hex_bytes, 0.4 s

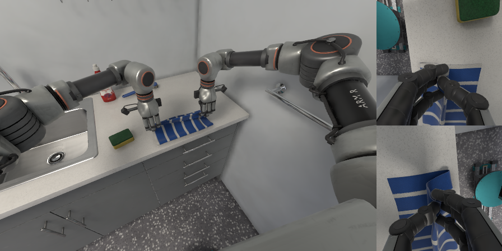R 79 467 554, 0 100 -1, 39 -1 -92, 0, tips 0 -8 145, 23 -2 145, 0 9 148, -23 -3 146. L -157 462 456, 0 100 -1, -39 1 92, 0, tips 0 7 145, 23 4 143, 0 -9 149, -23 3 144. Base. Camera 683, 0 71 71, 100 0 0

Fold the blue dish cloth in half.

8047C881C800800800FFF80080080080080080080080080080080080080283381B800800800FFF800800800800800800800800800800800800800800800
